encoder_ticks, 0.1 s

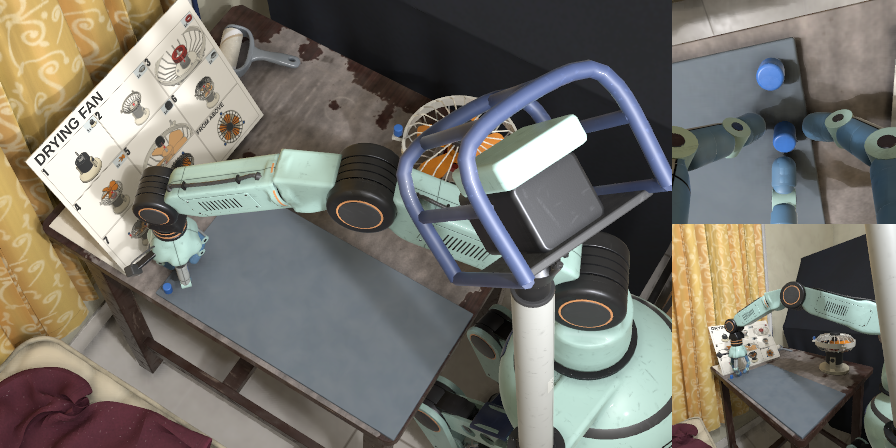R joints -30 52 53 -6 65 65, 555 327 26, 0 0 -100, 83 -55 0, 30, tips 0 -23 146, 20 12 147, -20 12 146. Torso joints 155. Base. Camera -200 739 1664, 32 -35 -88, -76 -65 -2
1712,2643,2656,1979,2783,2791,30,0,-23,146,20,12,147,-20,12,146,155,0,0,2048

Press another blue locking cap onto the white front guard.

1712,2643,2656,1979,2783,2791,28,0,-21,146,18,10,147,-18,11,146,155,0,0,2048
